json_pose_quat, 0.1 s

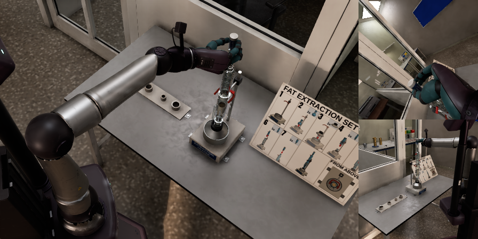R 592 233 555, 77 60 -21, 61 -79 0, 16, tips 14 30 124, 23 61 125, 5 61 125, -10 43 56, -22 42 51. Camera 186 -461 1313, 20 53 -83, 95 -30 3
{"arm": {"position": [0.592, 0.233, 0.555], "rotation": [0.204, -0.736, -0.250, -0.595], "gripper": 0.016, "thumb": [0.014, 0.030, 0.124], "index": [0.023, 0.061, 0.125], "middle": [0.005, 0.061, 0.125], "ring": [-0.010, 0.043, 0.056], "little": [-0.022, 0.042, 0.051]}}

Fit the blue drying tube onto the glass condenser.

{"arm": {"position": [0.596, 0.227, 0.550], "gripper": 0.001, "thumb": [0.017, 0.060, 0.112], "index": [0.021, 0.045, 0.119], "middle": [0.005, 0.048, 0.119]}}
